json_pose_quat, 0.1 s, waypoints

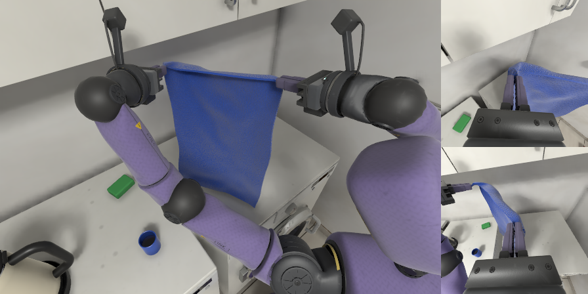R 294 207 490, 68 69 -24, 71 -70 1, 2. L 319 461 489, 97 -9 -24, -10 -100 0, 3. Camera -95 271 707, 69 11 -72, 13 -99 -3
{"right": {"position": [0.294, 0.207, 0.490], "rotation": [0.234, -0.727, -0.305, -0.569], "gripper": 0.002}, "left": {"position": [0.319, 0.461, 0.489], "rotation": [0.031, 0.787, -0.037, 0.615], "gripper": 0.003}}

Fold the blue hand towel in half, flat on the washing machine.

{"right": {"position": [0.300, 0.205, 0.488], "rotation": [0.235, -0.729, -0.304, -0.566], "gripper": 0.000}, "left": {"position": [0.327, 0.462, 0.489], "rotation": [0.021, 0.788, -0.023, 0.615], "gripper": 0.000}}
